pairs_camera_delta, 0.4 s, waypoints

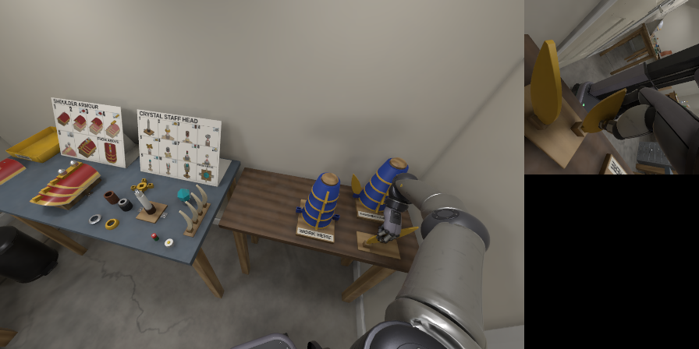R 416 216 686, -17 66 73, -24 70 -68, 0, tips 13 33 104, 20 45 105, 5 45 105, -8 34 50. Base. Head -15 46. Camera 746, 0 -69 -72

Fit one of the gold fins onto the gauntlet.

position x=+1 y=-16 z=-16 rotation rx=+0.0 ry=+0.1 rz=+0.0 grip=+1 thumb thumb_x=+6 thumb_y=+39 thumb_z=-27 index index_x=-5 index_y=-20 index_z=-11 middle middle_x=-2 middle_y=-20 middle_z=-14 ring ring_x=+0 ring_y=+0 ring_z=-2 | base forward=+0 left=+0 turn_left=+0.0
